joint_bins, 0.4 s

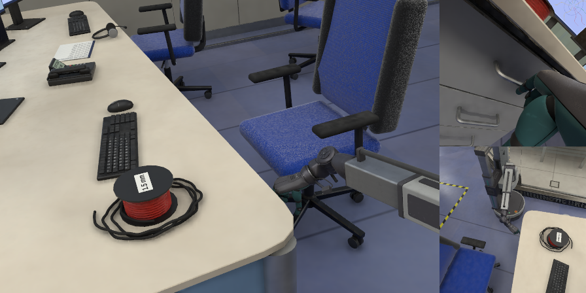R joints 79 79 178 53 -60 -81, 327 -670 612, 26 -8 -96, 92 -30 27, 64, tips 15 -10 122, 15 103 119, 6 36 87, -8 31 79, -18 32 70. Torso joints 405. Camera 774 372 1555, -21 -83 -52, -95 31 -9

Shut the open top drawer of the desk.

131 128 128 128 125 126 183 128 128 128 128 127 129 128 128 128 128 128 128 128 128 128 128
